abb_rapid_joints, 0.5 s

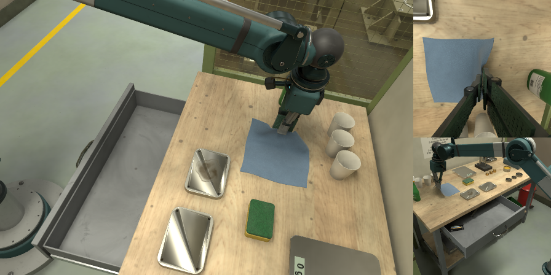R joints -56 59 104 6 88 12, 642 969 226, -8 9 -99, -69 71 11, 2. Torso joints 155. Camera 974 412 870, -49 39 -78, 53 84 9
MoveAbsJ [-56.0,58.9,104.4,6.4,88.4,11.8], vmax, fine, tool0;
g_MoveTo 2.0;
Set_torso [155.4];

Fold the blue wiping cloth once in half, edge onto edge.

MoveAbsJ [-48.7,56.9,107.0,21.9,88.5,4.4], vmax, fine, tool0;
g_MoveTo 0.0;
